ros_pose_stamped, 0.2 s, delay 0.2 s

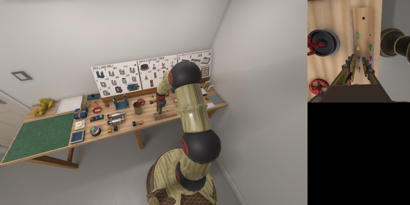R 555 -51 55, 0 0 -100, -100 3 0, 22. Camera 50 168 890, 59 -19 -79, -30 -95 0
pose: {position: {x: 0.5555, y: -0.0515, z: 0.0552}, orientation: {x: 0.696, y: -0.718, z: 0.001, w: 0.000}}
gripper: {position: 0.0222}

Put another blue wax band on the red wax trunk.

pose: {position: {x: 0.5543, y: -0.0514, z: 0.0553}, orientation: {x: 0.699, y: -0.715, z: 0.001, w: 0.001}}
gripper: {position: 0.0002}
